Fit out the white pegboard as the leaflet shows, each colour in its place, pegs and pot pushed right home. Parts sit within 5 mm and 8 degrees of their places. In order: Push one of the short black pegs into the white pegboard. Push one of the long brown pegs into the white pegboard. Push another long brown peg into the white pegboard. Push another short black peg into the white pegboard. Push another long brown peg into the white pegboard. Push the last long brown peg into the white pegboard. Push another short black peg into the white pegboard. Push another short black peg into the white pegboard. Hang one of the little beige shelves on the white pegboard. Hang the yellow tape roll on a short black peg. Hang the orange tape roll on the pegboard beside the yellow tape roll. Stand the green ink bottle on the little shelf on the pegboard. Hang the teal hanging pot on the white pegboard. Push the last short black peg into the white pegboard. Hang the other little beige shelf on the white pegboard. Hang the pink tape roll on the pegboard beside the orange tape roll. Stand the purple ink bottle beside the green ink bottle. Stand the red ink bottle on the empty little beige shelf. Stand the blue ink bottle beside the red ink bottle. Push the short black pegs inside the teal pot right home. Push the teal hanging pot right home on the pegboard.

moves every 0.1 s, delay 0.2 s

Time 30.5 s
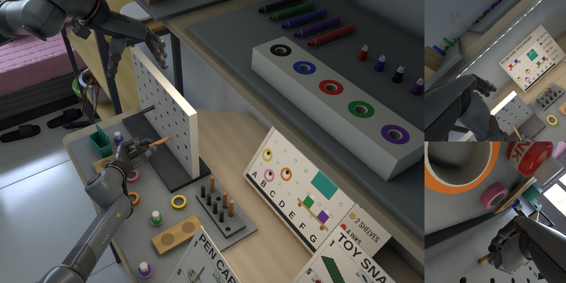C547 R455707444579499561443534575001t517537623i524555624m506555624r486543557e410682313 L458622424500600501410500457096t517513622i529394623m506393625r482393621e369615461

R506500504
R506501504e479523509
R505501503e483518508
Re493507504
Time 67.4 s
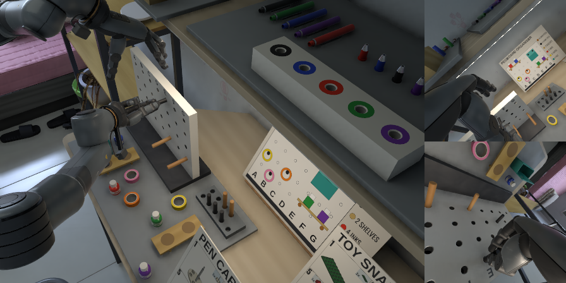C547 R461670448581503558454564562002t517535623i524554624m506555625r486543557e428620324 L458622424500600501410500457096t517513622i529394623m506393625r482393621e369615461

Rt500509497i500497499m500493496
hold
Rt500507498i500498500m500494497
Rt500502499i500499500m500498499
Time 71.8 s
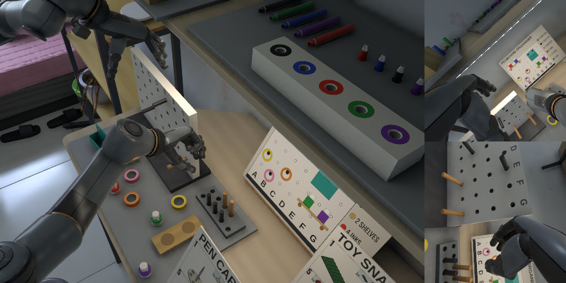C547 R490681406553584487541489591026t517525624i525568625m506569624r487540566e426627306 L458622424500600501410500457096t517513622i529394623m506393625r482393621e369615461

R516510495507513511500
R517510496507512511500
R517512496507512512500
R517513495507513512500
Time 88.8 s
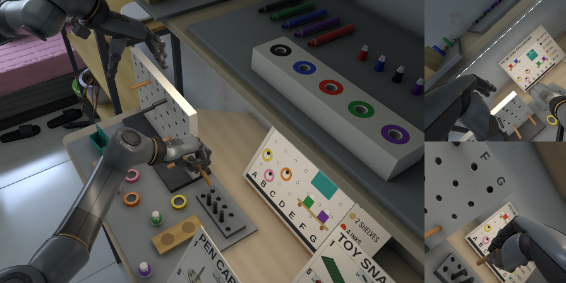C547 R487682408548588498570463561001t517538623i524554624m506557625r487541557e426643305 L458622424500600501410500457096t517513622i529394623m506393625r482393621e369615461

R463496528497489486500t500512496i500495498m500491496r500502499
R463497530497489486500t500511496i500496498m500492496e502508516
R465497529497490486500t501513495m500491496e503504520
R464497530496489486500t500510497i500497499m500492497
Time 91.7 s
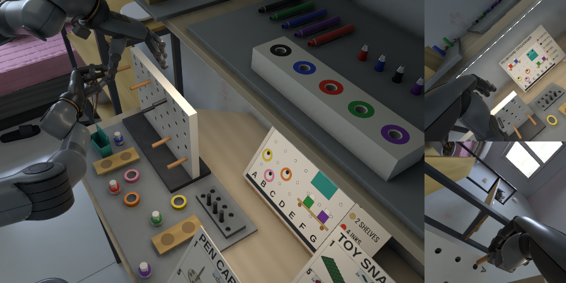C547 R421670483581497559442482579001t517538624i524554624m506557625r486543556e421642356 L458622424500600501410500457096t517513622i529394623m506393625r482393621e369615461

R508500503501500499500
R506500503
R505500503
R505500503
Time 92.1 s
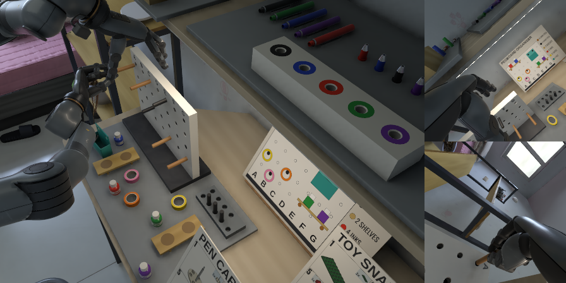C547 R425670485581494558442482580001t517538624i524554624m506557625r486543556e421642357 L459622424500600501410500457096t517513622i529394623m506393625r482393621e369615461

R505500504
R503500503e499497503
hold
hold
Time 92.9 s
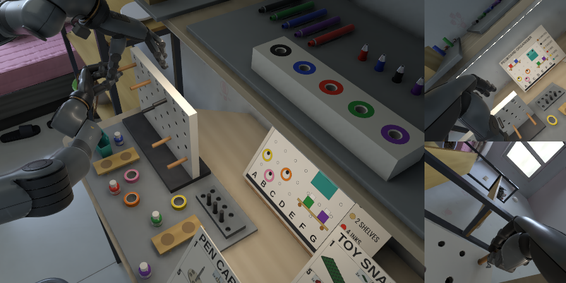C547 R428670486581494558442482579001t517538624i524554624m506557625r486543556e420642358 L458622424500600501410500457096t517513622i529394623m506393625r482393621e369615461

R505500503i500498499
R503500502
R501500500
Rt500512496i500497499m500490495
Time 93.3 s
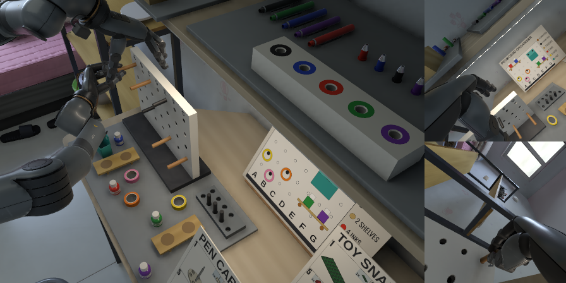C547 R430670488581494558442482579001t517538624i524554624m506557625r486543556e420642359 L458622424500600501410500457096t517513622i529394623m506393625r482393621e369615461

hold
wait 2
Rt500506498i500499500m500495498
R501500501t500501500i500501500m500499500
Rt500499500m500501500
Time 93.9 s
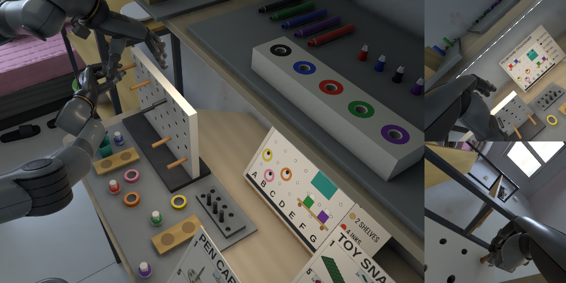C547 R430670488581494558442482579001t517538624i524554624m506557625r486543556e420642359 L458622424500600501410500457096t517513622i529394623m506393625r482393621e369615461

Rt500498500i500502500m500502500
Rt500498500i500503500
Rt500497500i500503500m500502500
Rt500491499i501509500m500508499r500498504
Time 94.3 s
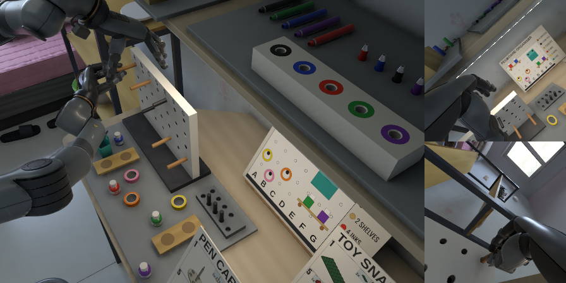C547 R430670488581494558442482580006t517535624i524556624m506559625r486543556e420642359 L458622424500600501410500457096t517513622i529394623m506393625r482393621e369615461

Rt500490499i501511500m500510499r500499505
Rt500492500i501510501m500507500r500499505
Rm500503500r500499506
hold
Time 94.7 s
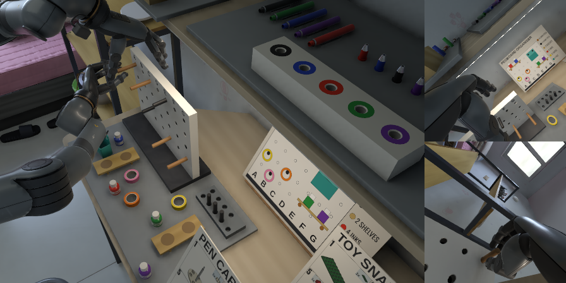C547 R430670488581494558442482579025t517526623i525566624m506568625r487542561e420642359 L458622424500600501410500457096t517513622i529394623m506393625r482393621e369615461

Rr500499504
R495500497
R486500491r500499502
R481500485500502501500e504500492
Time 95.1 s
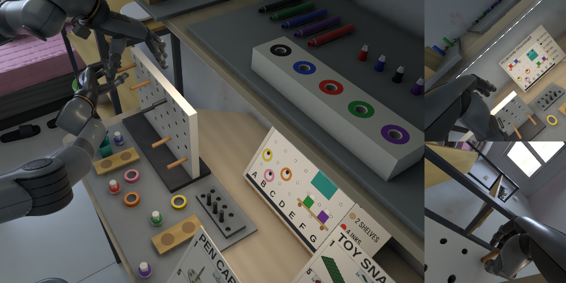C547 R429670487581494558442482579027t517525624i525568625m506569625r487541566e420642359 L459622424500600501410500457096t517513622i529394623m506393625r482393621e369615461

R481500480501503503500e505501489
R485502477501505507500e505504488
R493503474501507512500e506507484
R500505471502509514500e506509482
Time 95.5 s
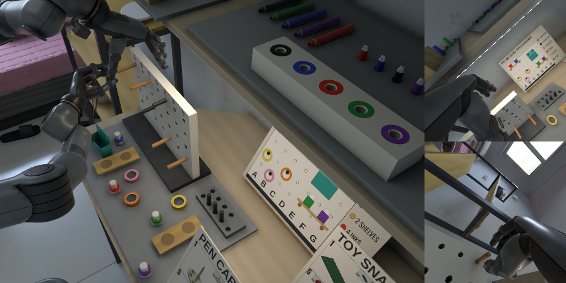C547 R422670479584499555447478582027t517525624i525568625m506569625r487540567e422643354 L458622424500600501410500457096t517513622i529394623m506393625r482393621e369615461

R505506469502510515500e506509480
R509506469502511515500e505509480
R513506468502511516500e505509477
R517507468502510516500e505508474
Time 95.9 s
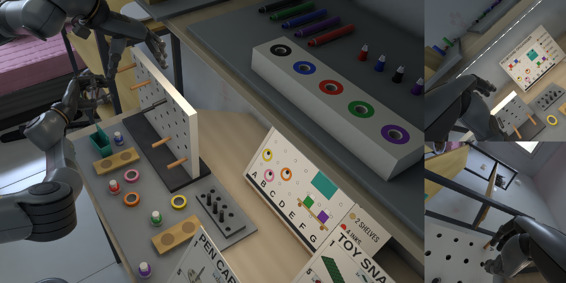C547 R424673466589517542465466587027t517525624i525568625m506569625r487540567e425646345 L459622424500600501410500457096t517513622i529394623m506393625r482393621e369615461

R521508468502510516500e504507474
R524510467502511515500e504505471
R525512466502510515500e503503470
R528512465502510516500
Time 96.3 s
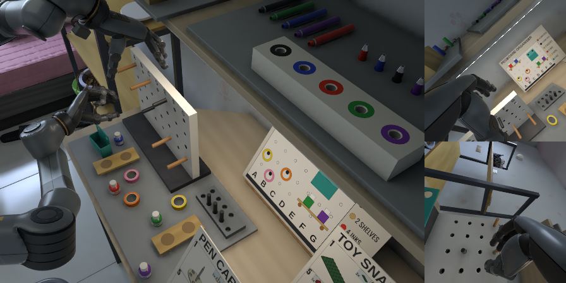C547 R432678451588538530488457590027t517525624i525568625m506569625r487540567e427649333 L458622424500600501410500457096t517513622i529394623m506393625r482393621e369615461

R530511466501511516500
R531512467501511516500
R531513468502510516500e498498472
R533513469502510515500e498494473
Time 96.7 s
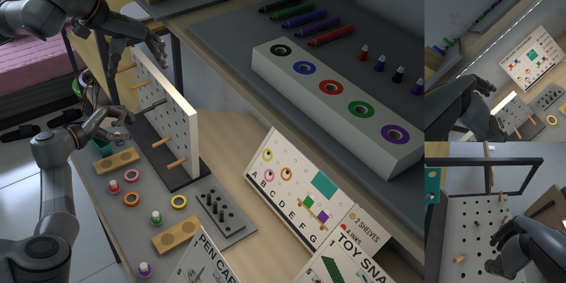C547 R445684435580558518513455588027t517525624i525568625m506569625r487540567e427650319 L458622424500600501410500457096t517513622i529394623m506393625r482393621e369615461

R536512471502510515500e498492477
R536512473502510516500
R536510477502510516500
R536511478501510516500
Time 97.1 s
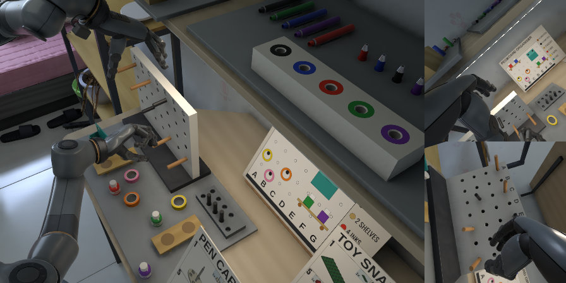C547 R460690422566575509536458583027t517525624i525568625m506569625r487540567e426647308 L458622424500600501410500457096t517513622i529394623m506393625r482393621e369615461

R535512479501510515500
R535511482502510515500
R535511484502510516500
R533511486502510516500e502491503
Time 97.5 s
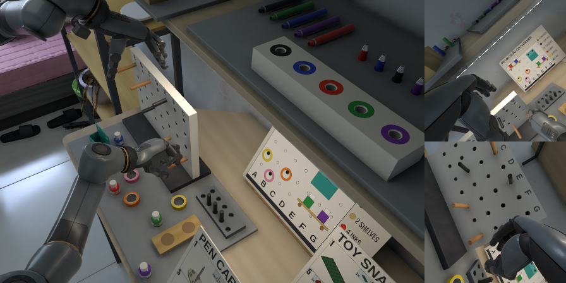C547 R473695413549587503555466576027t517525624i525568625m506569625r487540567e425646304 L458622424500600501410500457096t517513622i529394623m506393625r482393621e369615461

R530511489502510515500
R528511492501510515500
R526511493501510516500
R523510494502509515500
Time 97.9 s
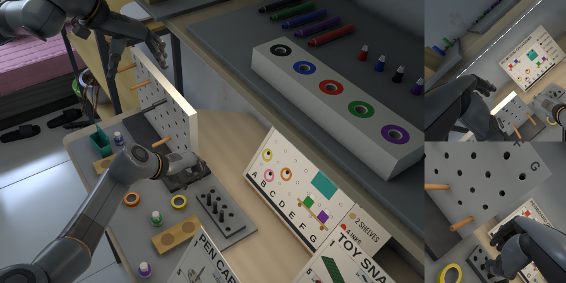C547 R488701407524597500575482564027t517525624i525568625m506569625r487540567e426643307 L458622424500600501410500457096t517513622i529394623m506393625r482393621e369615461

R520510495502509513500
R515511497501507510500
R509513499501504506500
R504516500500502503500
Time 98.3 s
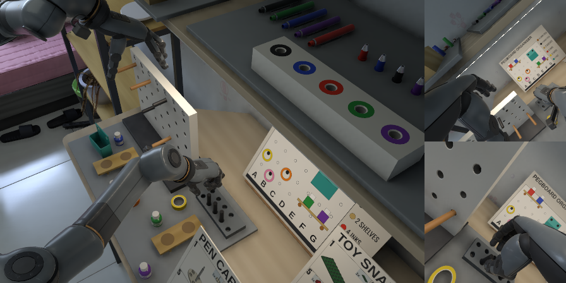C547 R496707405504600501584496554027t517525624i525568625m506569625r487540567e427643314 L459622424500600501410500457096t517513622i529394623m506393625r482393621e369615461

R500518499
R499514499
R499507499
R500501500
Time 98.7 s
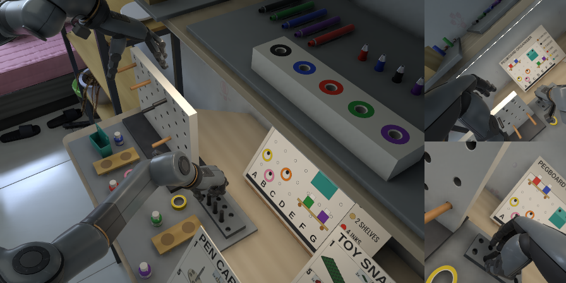C547 R497713405501600501585499552027t517525624i525568625m506569625r487540567e427646316 L459622424500600501410500457096t517513622i529394623m506393625r482393621e369615461

hold
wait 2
Rt500504500i500496500m500497500
Rt500506500i499494500m500495500
Ri499494500m500495500
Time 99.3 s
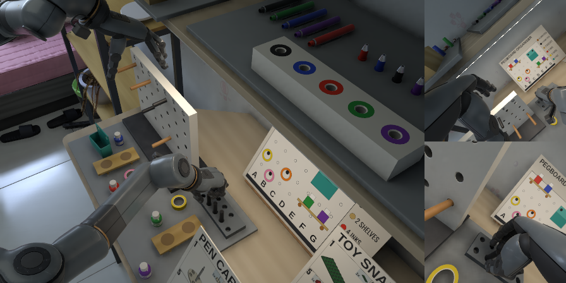C547 R497714405501600501585499552027t517525624i525568625m506569625r487540567e427647316 L458622424500600501410500457096t517513622i529394623m506393625r482393621e369615461

Rt500505500i499494500m500495500
Rt500505500i499494500m500495500
Rt500505500i499493500m500495500
Rt500505500i499493500m500495500
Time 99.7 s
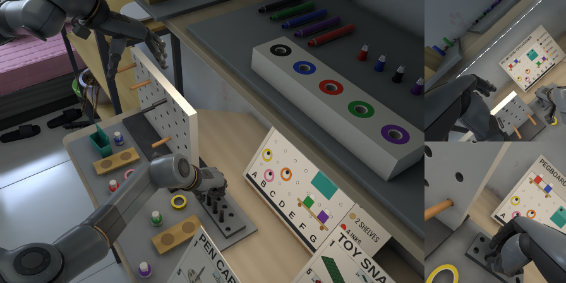C547 R497714405501600501585499552014t517531624i525561625m506562625r487540567e427647316 L458622424500600501410500457096t517513622i529394623m506393625r482393621e369615461

Rt500505500i499493499m500495500
Rt500502500i500496499m500499500
Rt500506497i500497498m500497498r500501499
Rt501512495i500496498m500495497r500500497
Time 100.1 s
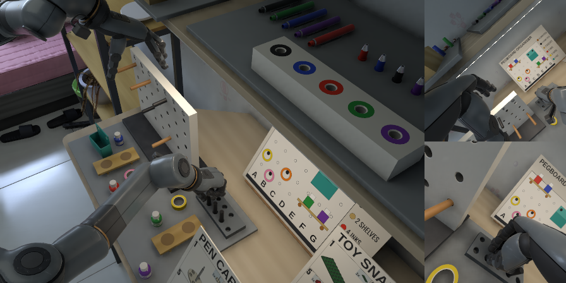C547 R497714405501600501585499552004t517535624i524553625m506558625r487540567e427647316 L458622424500600501410500457096t517513622i529394623m506393625r482393621e369615461

hold
R500498500t501510497r500500497
R499490500m500494497r500500497
R498479501500500499500t500508498r500500497e502488497
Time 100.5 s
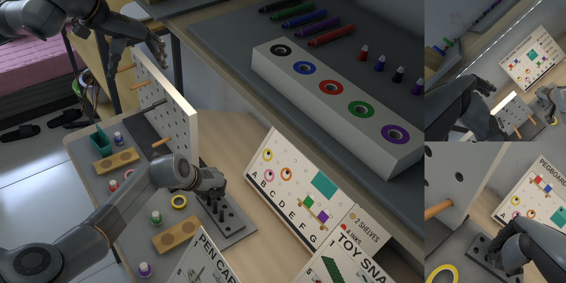C547 R497714405501600501585499552001t517538623i524552624m506558625r487540564e427646316 L459622424500600501410500457096t517513622i529394623m506393625r482393621e369615461

R493469502499497497500r500500497e501481491
R488465502498494494500
R483469503496492491500t501510497r500500497
R479476506495490489500t501511496i500496499m500493497r500501497
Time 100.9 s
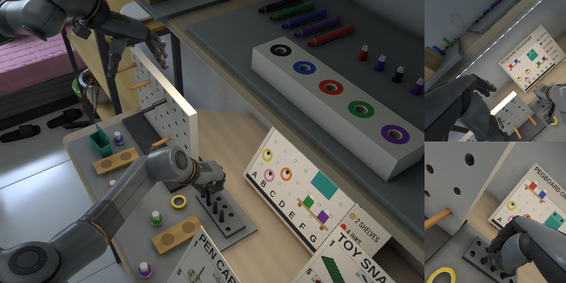C547 R495704405505600500584496555001t517537623i524552624m506558624r487540561e428640312 L459622424500600501410500457096t517513622i529394623m506393625r482393621e369615461

R476483508495489488500t501513495m500492496
R474487510495488487500t501513495i500495498
R473490512495488487500t501513495i500495498m500491496r500501499
R472492514495488487500m500490496
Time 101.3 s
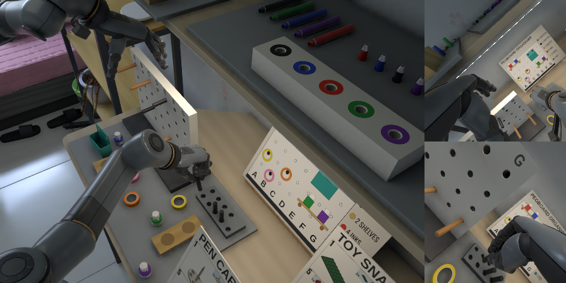C547 R486694408523597495573487567000t517538623i524551624m506558624r487541557e427637308 L458622424500600501410500457096t517513622i529394623m506393625r482393621e369615461

R471494515495488487500t500510497i500498499m500491496r500501499
R470496516495488487500t500508498i500499500m500492497r500501499
R470498518495488487500m500492496e502500509
R469500520495488487500
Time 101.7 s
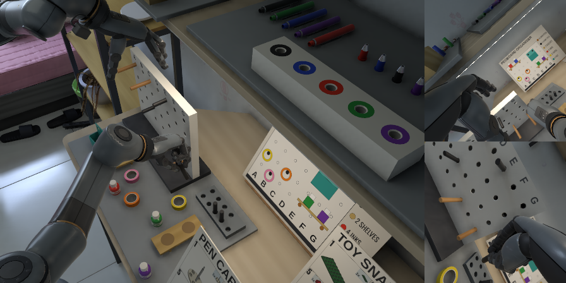C547 R476690413541591494558480579000t517539623i524551624m506559625r487542557e427638308 L458622424500600501410500457096t517513622i529394623m506393625r482393621e369615461

R468502522495488487500
R469503523495488487500
R469504525494488487500
R471505526495489487500e502504525
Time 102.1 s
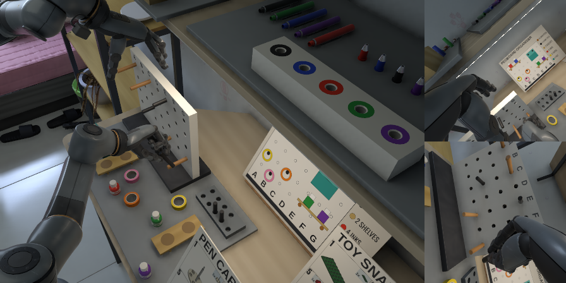C547 R461690423561579497535477591000t517538623i524550624m506559625r486543556e428640315 L458622424500600501410500457096t517513622i529394623m506393625r482393621e369615461

R473506527495488487500e501504524
R474507527495488487500e499508527
R475507528495488487500e498507528
R476506528495488487500e497505529
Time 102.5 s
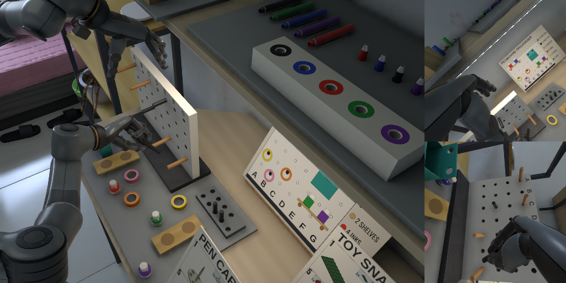C547 R450692435576565503514480597000t517538623i524550624m506559625r486543556e428643326 L458622424500600501410500457096t517513622i529394623m506393625r482393621e369615461

R477505529495488487500e496503529
R478505529495488488500e495502529
R479504529495488488500e494502528
R480503529495488487500t501509497m500491496e493501527
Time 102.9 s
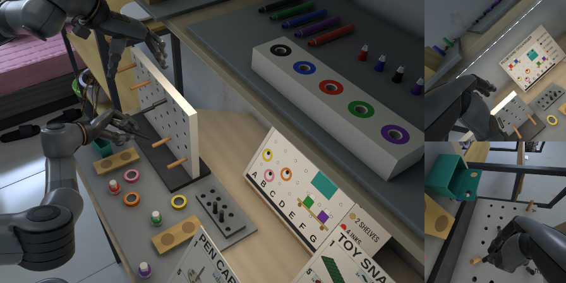C547 R441694447585551511496486599000t517538623i524550624m506559625r486543556e427644335 L458622424500600501410500457096t517513622i529394623m506393625r482393621e369615461

R482503528495488487500t501510496e493498525
R484502528495487487500t501511496i500498499m500490495e493498522
R486503527495487487500t501512495e492498522
R488503525496488487500t501513496i500497499m500489495e492497520
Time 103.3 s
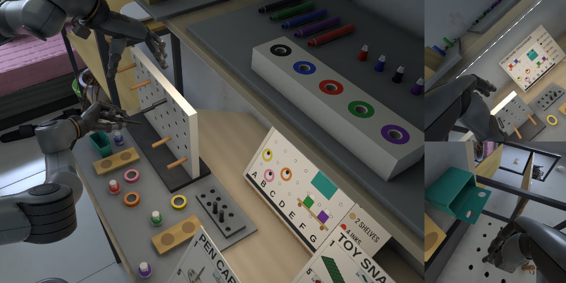C547 R432695461591534525474498597000t517538623i524551624m506558625r486543556e424644350 L458622424500600501410500457096t517513622i529394623m506393625r482393621e369615461

R490501524496488487500e492497519
R491501522495488488500e493495516
R493501520495488488500
R495500519495488487500
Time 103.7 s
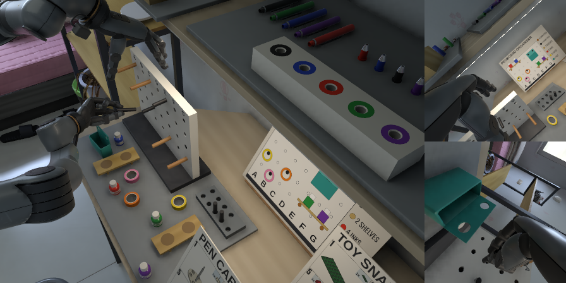C547 R427695473590517540458512590000t517539623i524551624m506558625r486543556e420642358 L458622424500600501410500457096t517513622i529394623m506393625r482393621e369615461

R497500517495489488500
R500499515496490489500
R504499513497492492500
R507499510498495495500
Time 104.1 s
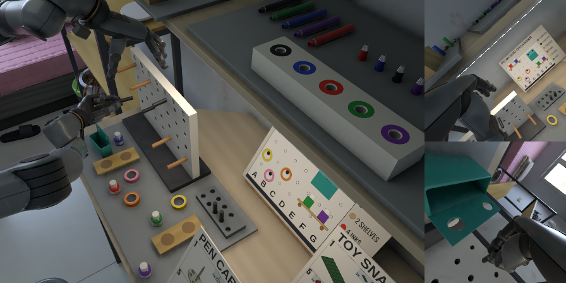C547 R424695482584505554447527580000t517539623i524551624m506558625r486543556e418641363 L458622424500600501410500457096t517513622i529394623m506393625r482393621e369615461

R504499505
R501500502
hold
hold
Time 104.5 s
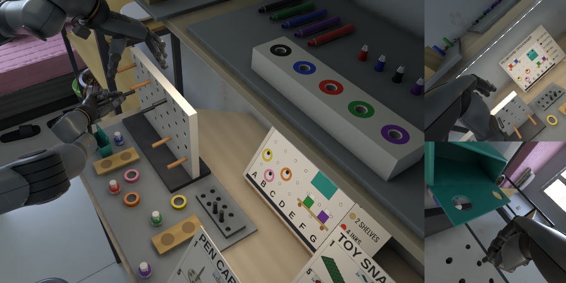C547 R426695486581500559444533576000t517539623i524551624m506558625r486543556e417641364 L459622424500600501410500457096t517513622i529394623m506393625r482393621e369615461

R504500501
R508500503499501501500
R509500503
R507500503
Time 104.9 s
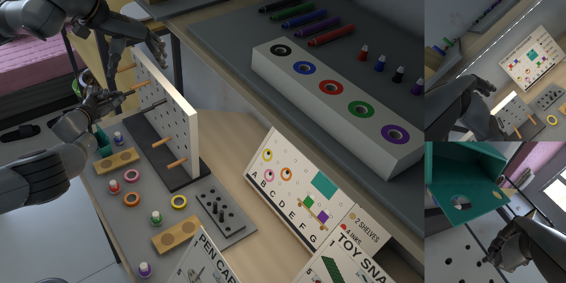C547 R427695486581501559444533576000t517539623i524551624m506558625r486543556e417641364 L458622424500600501410500457096t517513622i529394623m506393625r482393621e369615461

R506500503e499500502
R505500504e498499503
R506499504
R506499503
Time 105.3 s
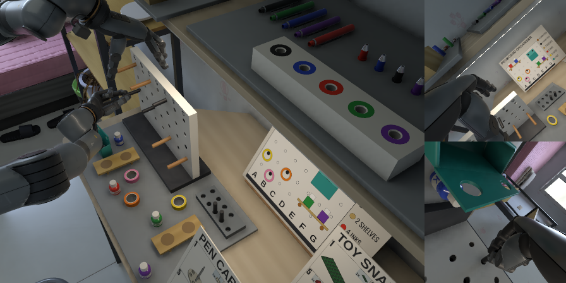C547 R431695488581502558445533576000t517539623i524551624m506558625r486543556e416641365 L458622424500600501410500457096t517513622i529394623m506393625r482393621e369615461

R503500502
Rt500512495m500488494
hold
hold
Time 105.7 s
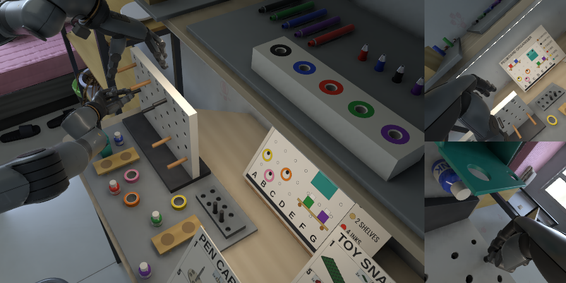C547 R433695489581502558445533576000t517539623i524551624m506558625r486543556e416642365 L459622424500600501410500457096t517513622i529394623m506393625r482393621e369615461

R502500501
R505500503
R506500504
R505500503
